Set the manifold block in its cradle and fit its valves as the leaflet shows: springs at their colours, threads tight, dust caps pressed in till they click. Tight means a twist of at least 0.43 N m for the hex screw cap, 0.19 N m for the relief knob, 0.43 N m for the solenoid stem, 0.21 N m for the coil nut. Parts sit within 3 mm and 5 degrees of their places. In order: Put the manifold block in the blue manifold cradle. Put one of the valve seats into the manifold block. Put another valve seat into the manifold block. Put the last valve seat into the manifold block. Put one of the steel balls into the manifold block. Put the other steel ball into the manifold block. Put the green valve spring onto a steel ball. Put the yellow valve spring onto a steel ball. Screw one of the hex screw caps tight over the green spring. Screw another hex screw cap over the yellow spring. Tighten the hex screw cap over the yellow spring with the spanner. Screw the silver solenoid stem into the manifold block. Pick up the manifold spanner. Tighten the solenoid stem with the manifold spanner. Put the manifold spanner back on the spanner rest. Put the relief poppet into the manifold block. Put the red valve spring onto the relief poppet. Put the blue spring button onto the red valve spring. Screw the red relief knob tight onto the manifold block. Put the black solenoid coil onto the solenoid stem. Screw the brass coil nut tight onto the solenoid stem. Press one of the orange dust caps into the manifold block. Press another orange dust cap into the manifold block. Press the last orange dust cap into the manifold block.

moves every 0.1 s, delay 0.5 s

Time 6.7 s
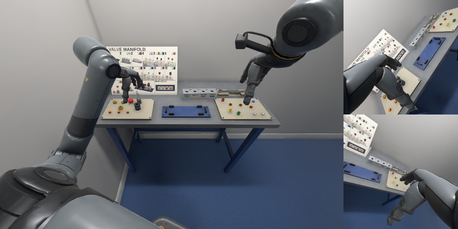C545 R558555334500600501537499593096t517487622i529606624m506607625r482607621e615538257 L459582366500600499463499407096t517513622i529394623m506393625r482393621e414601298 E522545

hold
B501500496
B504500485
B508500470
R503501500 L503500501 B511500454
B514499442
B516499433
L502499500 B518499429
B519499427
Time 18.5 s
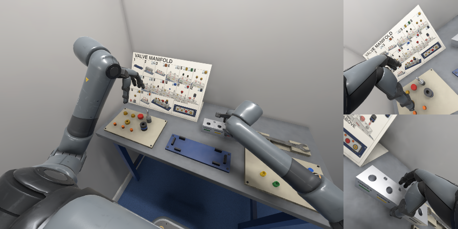C545 R570626354500600499534501594072t517502623i528591625m506591625r483592621e605592252 L459582366500600499463499407096t517513622i529394623m506393625r482393621e414601298 E522545

Rt500507500i500496500m500495500r500495500
hold
Rt500507500i500496500m500495500r500495500
Rt500506500i500496500m500495500r500495500
Ri500496500m500495500r500495500
Rt500505500i500496500m500495500r500495500
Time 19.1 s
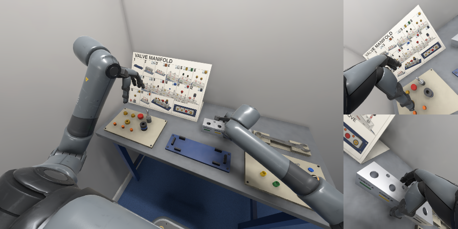C545 R570629354500600499534500594072t517502623i528591625m506591625r483592621e605593251 L459582366500600499463499407096t517513622i529394623m506393625r482393621e414601298 E522545

Rt500499500i500495500m500495500r500495500
Ri500495500m500501500r500499500
Rt500508500m500498500r500499500
Rt502530495i499487498m500492498r500497499
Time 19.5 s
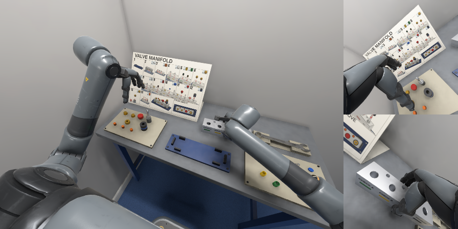C545 R570629354500600499534500594058t517510623i527586625m506585625r484585621e605593251 L459582366500600499463499407096t517513622i529394623m506393625r482393621e414601298 E522545

R500498499t504547485i498476495m500486496r500494499
R500494500t505551481i498472493m500484496r501492499
R500489500t506551479i498469492m500481495
R500484500
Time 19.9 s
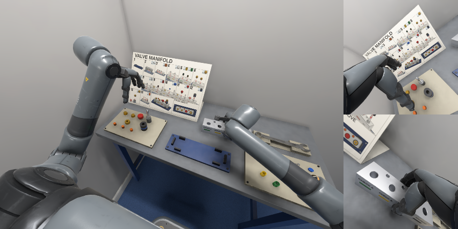C545 R570629354500600499534500594054t517511623i527581625m506582625r484581621e605593251 L459582366500600499463499407096t517513622i529394623m506393625r482393621e414601298 E522545

R500475499
R498467495m500482496
R494463485501501500500
R490474470501502500500
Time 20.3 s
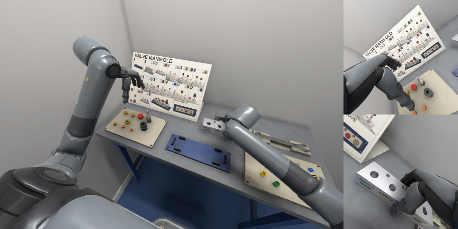C545 R570629354500600499534501594050t517515623i527581625m506581624r484581621e605593251 L459582366500600499463499407096t517513622i529394623m506393625r482393621e414601298 E522545

R482486462501502500500
R474493461500502500500e501508487
R464492469500502500500e495507499
R457493477e489509508
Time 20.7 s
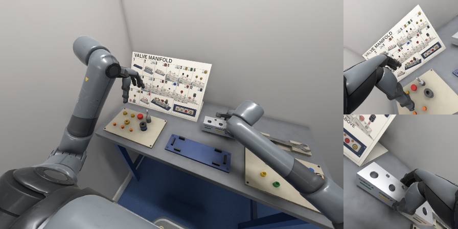C545 R570623353500600499534501594049t517515624i527581625m506581625r484581621e605591251 L459582366500600499463499407096t517513622i529394623m506393625r482393621e414601297 E522545

R453494483e483509516
R453494485e482508518
R458494485e481507517
R464494486e483506514
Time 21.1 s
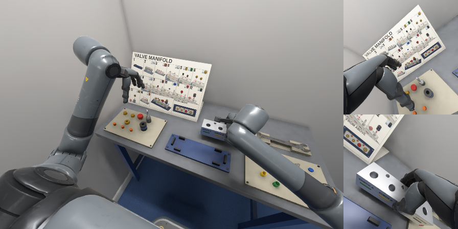C545 R563617339500600500537500593049t517515624i527581625m506581625r484581621e607593245 L458582366500600499463499407096t517513622i529394623m506393625r482393621e414601297 E522545

R473497490e487505510
R483503494e492504505
R491504496e497503501
Re499501501
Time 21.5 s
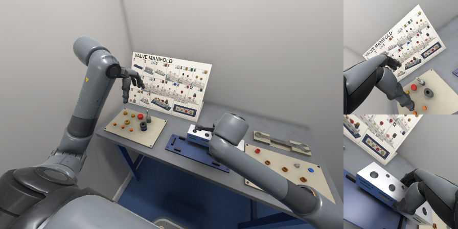C545 R547618332500600500538500592049t517515624i527581625m506581625r484581621e601597250 L459582366500600499463499407096t517513622i529394623m506393625r482393621e414601297 E522545

R499495499
hold
hold
hold
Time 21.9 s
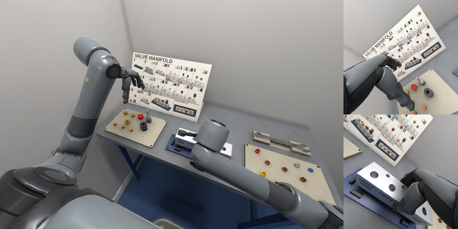C545 R533619327500600500538500593049t517515624i527581625m506581625r484581621e595600254 L459582366500600499463499407096t517513622i529394623m506393625r482393621e414601297 E522545

hold
R500493498
R500493497
hold
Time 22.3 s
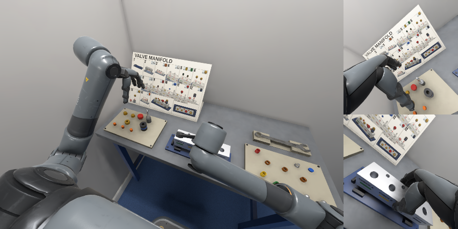C545 R532621327500600499538501593049t517515624i527581625m506581625r484581621e595600254 L459582366500600499463499407096t517513622i529394623m506393625r482393621e414601297 E522545

hold
hold
R497494499501499500500
R494494499
R494494499
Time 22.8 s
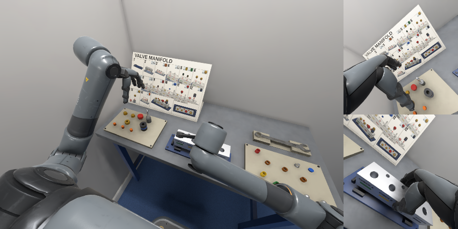C545 R532620327500600499538501593049t517515624i527581625m506581625r484581621e595600254 L459582366500600499463499407096t517513622i529394623m506393625r482393621e414601297 E522545

R496494500
R499495499501500499500
R500497499
R500498498
R499498498
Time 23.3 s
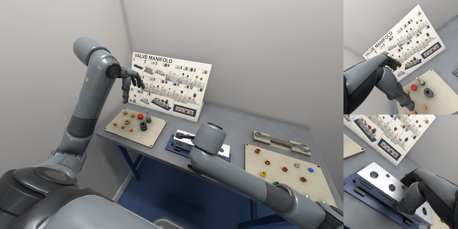C545 R531621327500600500537500593049t517515624i527581625m506581625r484581621e594601254 L459582366500600499463499407096t517513622i529394623m506393625r482393621e414601297 E522545

R499498499
R500499499
R500500499
R500500498
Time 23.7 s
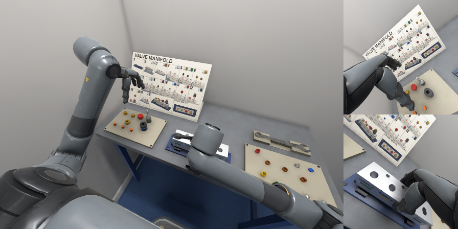C545 R530621327500600501537499593049t517515624i527581625m506581625r484581621e594601255 L459582366500600499463499407096t517513622i529394623m506393625r482393621e414601297 E522545

R499499498
R499498499
R499497499
R500497499
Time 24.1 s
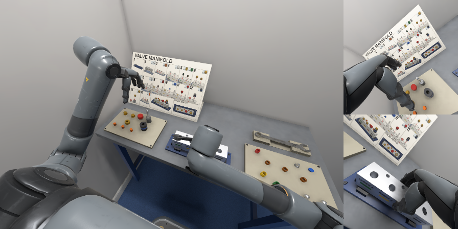C545 R530623327500600501537499593049t517515624i527581625m506581625r484581621e594601254 L459582366500600499463499407096t517513622i529394623m506393625r482393621e414601297 E522545

hold
hold
R499501498500500500500t504540488i498477496m500486497r500494499
Rt501514498i499492499m500495499r500498500
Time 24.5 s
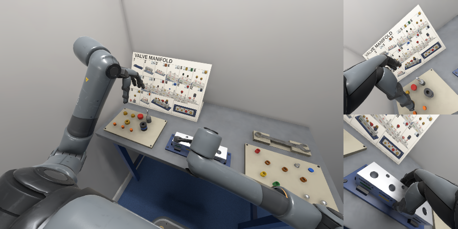C545 R530626327500600501537499593049t517515624i527581625m506581625r484581621e594602253 L459582366500600499463499407096t517513622i529394623m506393625r482393621e414601297 E522545

R499500498t500499500i500501500m500501500r500501500
Rt500499500i500501500r500501500
Rt500498500i500501500m500501500r500501500
Rt500498500i500501500m500502500r500502500
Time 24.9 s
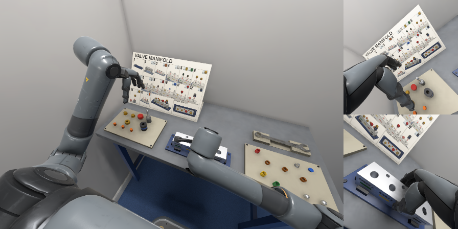C545 R530626327500600501537499593049t517515624i527581625m506581625r484581621e594602253 L459582366500600499463499407096t517513622i529394623m506393625r482393621e414601297 E522545

Rt500495500i500504500m500505500r500505500
R500500499t500489499i501511499m500511499r499511500
R500497499t500488499i501515499m500513499r499513500
R501494500t500492500i501509500m500507500r499508500
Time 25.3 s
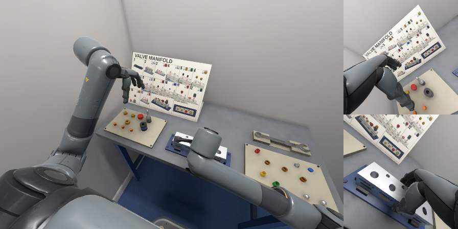C545 R530626327500600501537499593054t517513624i527584625m506584625r484583621e594602253 L459582366500600499463499407096t517513622i529394623m506393625r482393621e414601297 E522545

Rt500497500i500501500m500501500r500501500
R500498500i500495500m500496500r500497500
Rt500501500i500495500r500496500
hold
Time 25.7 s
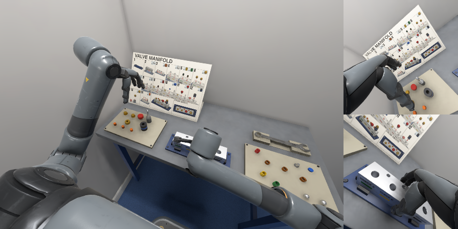C545 R530626327500600501537499593065t516507624i527589625m506590625r484589621e594602254 L459582366500600499463499407096t517513622i529394623m506393625r482393621e414601298 E522545

hold
hold
R501501501
hold
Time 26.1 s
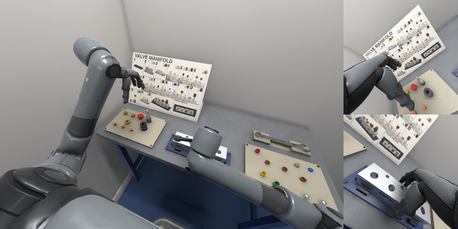C545 R530624327500600501537499593079t516500623i528596624m506595625r483596621e594602254 L459582366500600499463499407096t517513622i529394623m506393625r482393621e414601298 E522545

hold
hold
R500498500 L500499500
R500495500e502493501 L500495500e500495500
R500490500e502487501 L500489500e500489500
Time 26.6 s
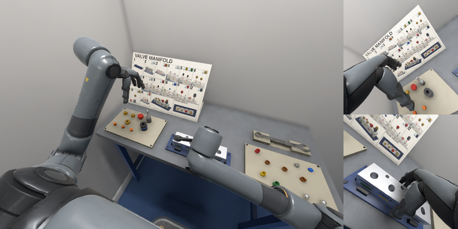C545 R530624327500600501537499593076t516500623i528593624m506593625r483593621e594602254 L459582366500600499463499407096t517513622i529394623m506393625r482393621e414601298 E522545

R500484500e501483500 L500484499e500484499
R500480499e500480500 L500480499e500481500
R500475500e500478501 L500476500e500477502
R500473500e500478501 L500473500e501476504
R500476500e500479501 L500476500e501478502
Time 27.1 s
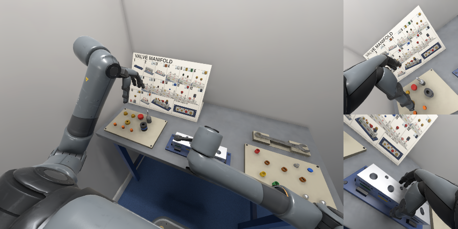C545 R531624327500600501537499593076t516500623i528593624m506593625r483593621e594602254 L459582366500600499463499407096t517513622i529394623m506393625r482393621e414602298 E522545

R500479500e500480500 L500479500e500479500
R500480500e500479500 L500480500e500479500
R500479500e500479500 L500479500e500479500
R500478500e500479500 L500479500e500479500
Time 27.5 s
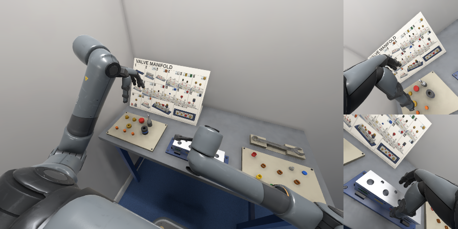C545 R531623327500600501537499593076t516500623i528593624m506593625r483593621e594602255 L459581366500600499463499407096t517513622i529394623m506393625r482393621e414602298 E522545

R500479500e500479499 L500480500e500479499
R500478499e500478500 L500478499e500478500
R500479499e501479500 L501478499e500479500
R500479500e500479500 L500478500e500479501
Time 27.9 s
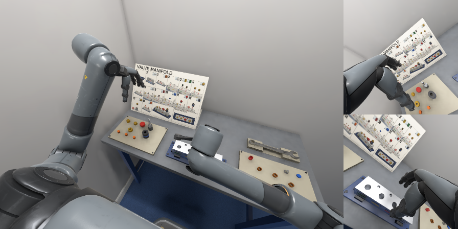C545 R530623327500600501537499593076t516500623i528593624m506593625r483593621e594601255 L459580366500600499463499407096t517513622i529394623m506393625r482393621e414601299 E522545

R500479500e500479500 L500479500e500479500
R500479500e500479500 L500480500e500479499
R500479500e500479500 L500479500e500479500
R500480500e500479499 L500480500e500479500
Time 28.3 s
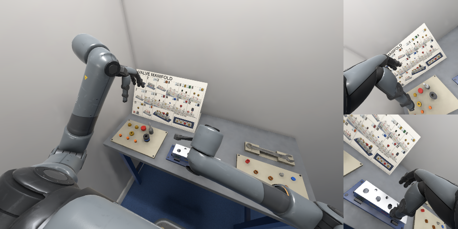C545 R531623327500600501537499593076t516500623i528593624m506593625r483593621e594602255 L459580366500600499463499407096t517513622i529394623m506393625r482393621e414602299 E522545

R500479500e500479499 L500479500e500479500
R500479500e500479500 L500479499e500479500
R500479500e501479500 L500479499e500479500
R500482500e501479499 L500481500e499480498
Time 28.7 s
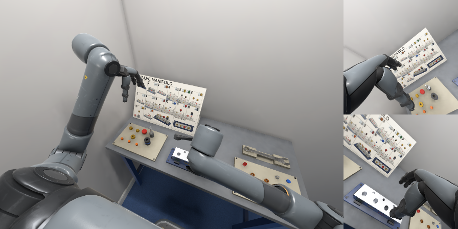C545 R530623327500600501537499593076t516500623i528593624m506593625r483593621e594601255 L459580366500600499463499407096t517513622i529394623m506393625r482393621e414601299 E522545

R500486499e501481497 L500486500e499483496
R500492499e501488498 L500492500e500490497
R500497500e500496499
hold
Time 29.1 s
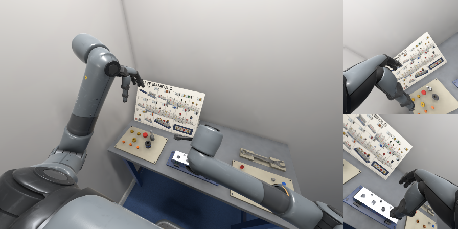C545 R530623327500600501537499593076t516500623i528593624m506593625r483593621e594602255 L459580366500600499463499407096t517513622i529394623m506393625r482393621e414602299 E522545

hold
hold
hold
E496501
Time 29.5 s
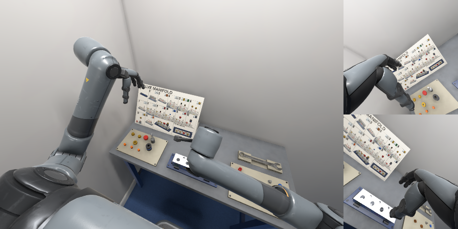C545 R530625327500600501537499593076t516500623i528593624m506593625r483593621e594601254 L459582366500600499463499407096t517513622i529394623m506393625r482393621e414602298 E522545

E476507
E448516
E425523
E421524
E440518
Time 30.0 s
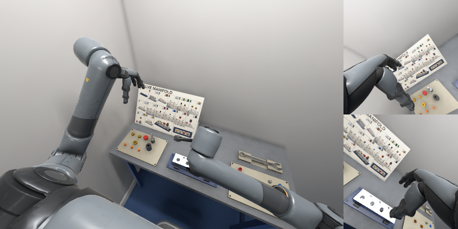C545 R531625327500600501537499593076t516500623i528593624m506593625r483593621e594601254 L459582366500600499463499407096t517513622i529394623m506393625r482393621e414602297 E522545

hold
hold
hold
hold
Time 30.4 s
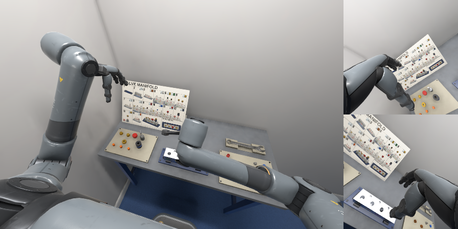C548 R514624332500600501521499598076t516500623i528593624m506593625r483593621e589600270 L436581357500600499479499402096t517513622i529394623m506393625r482393621e404601283 E512548

hold
hold
hold
Ri500501500m500497500
